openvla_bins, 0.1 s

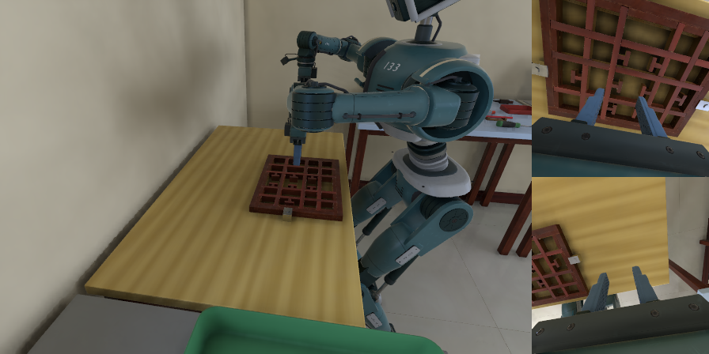R 149 -318 1237, -1 86 51, 17 -50 85, 39. L 103 -64 1016, -1 86 50, -16 50 -85, 52. Base. Camera 548, 0 -86 -50

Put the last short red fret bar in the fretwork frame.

128 128 128 128 128 128 90 132 122 114 128 128 128 129 128 128 128
